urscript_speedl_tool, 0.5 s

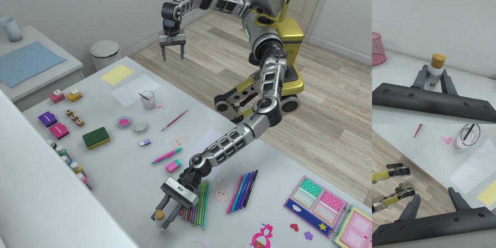R -65 663 976, 0 100 0, -99 0 -16, 70. L -85 751 272, -60 22 -77, -79 0 61, 32. Camera 837, -1 76 65, 100 1 0

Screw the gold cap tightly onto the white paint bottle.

speedl(in_tool([0.000, 0.000, 0.000, 0.00, 0.00, 0.00]), a=5) # right
rq_move(94) # right
speedl(in_tool([-0.046, -0.030, 0.053, 0.08, 0.00, -0.02]), a=5) # left
rq_move(199) # left
